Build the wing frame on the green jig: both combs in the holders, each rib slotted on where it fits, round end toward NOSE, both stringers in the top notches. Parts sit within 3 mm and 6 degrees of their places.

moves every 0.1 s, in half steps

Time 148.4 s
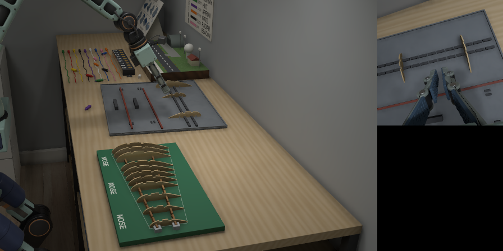C525 R483647655548587512524500403011e380540617

R503498609e499536565
R505500608
R505500610
R504500612502502501500
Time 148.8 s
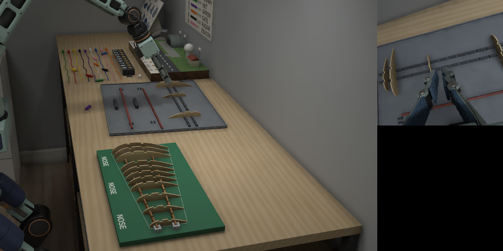C525 R483646679548587512524500403011e381548631

R504498607
R504500605501500498500
R504506601
R506512593
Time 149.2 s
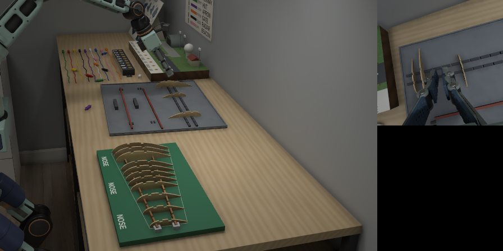C525 R484646700548587511523500403011e383561643

R504522572
R502528554
R502530529503500499500
R501524512
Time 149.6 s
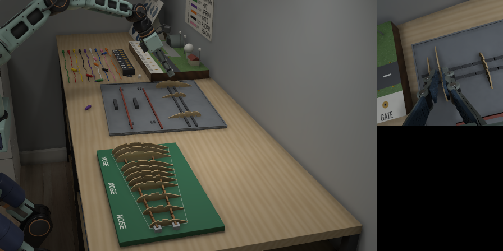C525 R485652714549587512523500403011e387572649

R501514503
hold
hold
hold
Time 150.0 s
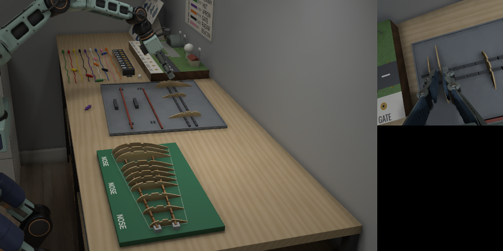C525 R485654715549586512523501403011e387573650

R500508500498500499500
R500516500
R500522500
R501524498
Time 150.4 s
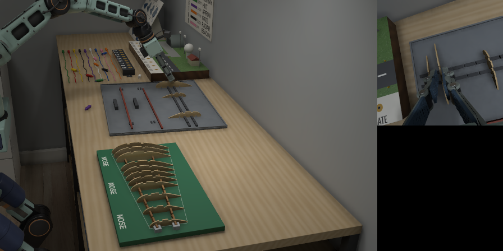C525 R485657715549586511523500403011e387575650

R500522500
R500516500
R500508500
hold
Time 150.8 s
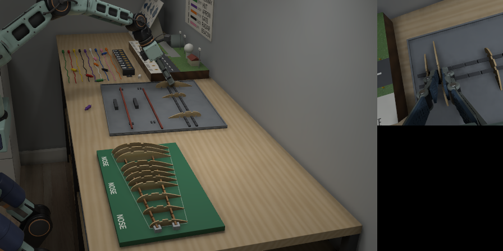C525 R485660715549586511523500403011e387576651

hold
hold
R500500500500500500489
hold
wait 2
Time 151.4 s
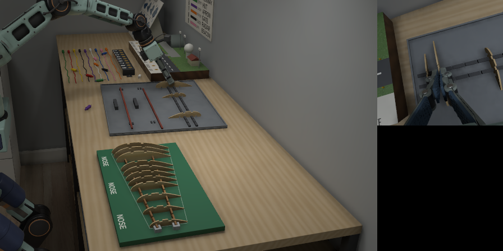C525 R485660715549586511523500403002e387576651

hold
hold
R500492500
R500478500
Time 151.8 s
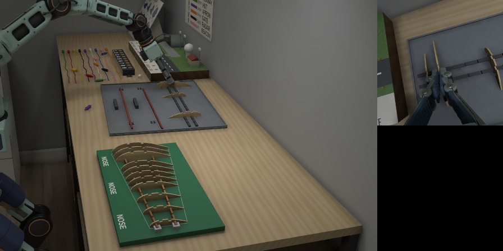C525 R485660715549586511523500403002e387576651

R498460490
R496446474
R495444449
R494448422
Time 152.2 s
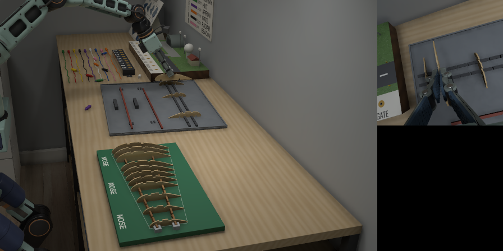C525 R484649709549586512523500403002e384566647

R491456404
R490462397
R490468392497500501500
R491472390
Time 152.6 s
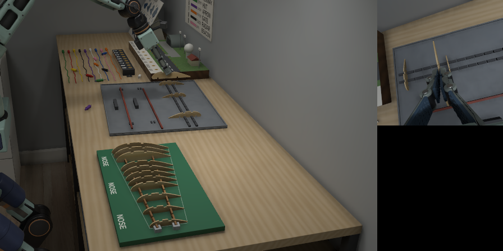C525 R482641687550586512524500403002e379549634

R490474392499498502500
R491476390
R490478388
R490480392
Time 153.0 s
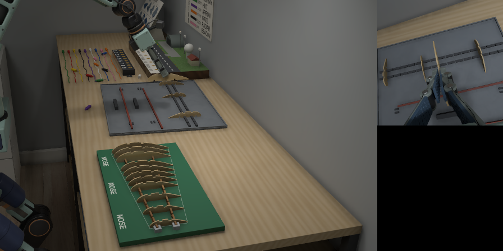C525 R480636663549586513525500403002e375538618

R491484390
R490486388
R491488390499498502500
R491490390
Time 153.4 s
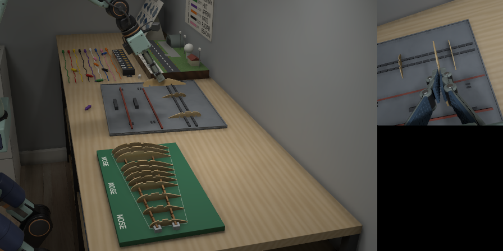C525 R478632639549586513525500403002e370531604

R490494388
R491498390
R491500390500498500500
R491504390
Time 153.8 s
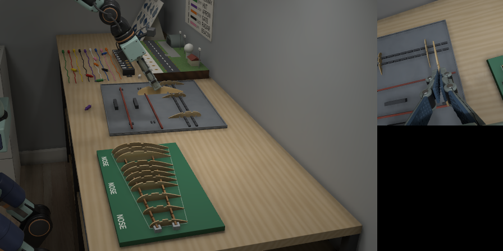C525 R476632615549586514526500404002e366528592

R490506388
R492510388
R492514388
R492516388497498501500
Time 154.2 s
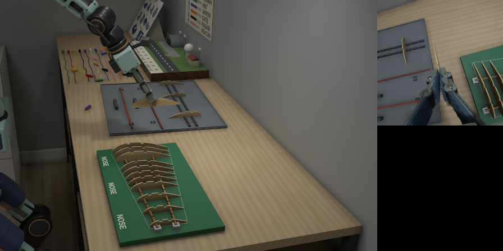C525 R473634591549586514527501404002e365527585

R490518388
R491520390
R489524389
R491526390e532510477
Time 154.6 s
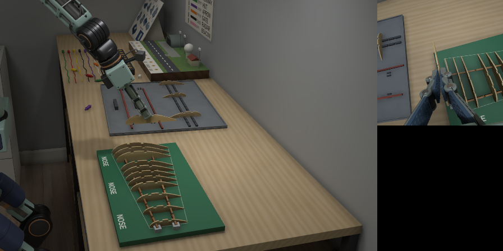C525 R471638567548586514528500404002e368528579

R491532395e539514476
R492540406
R493546424
R496548452
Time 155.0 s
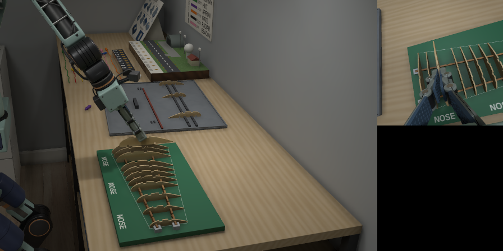C525 R469646547548586514528500404002e377531573

R496546474
R498536490500500500500
R499520497
hold
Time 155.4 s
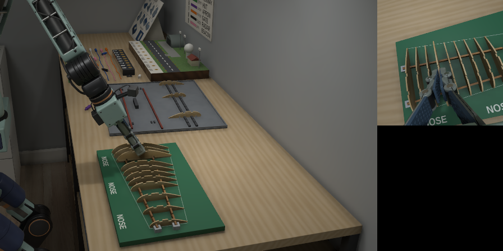C525 R469654543548586514528500404002e382534570

hold
hold
R500500500
hold
R500504500
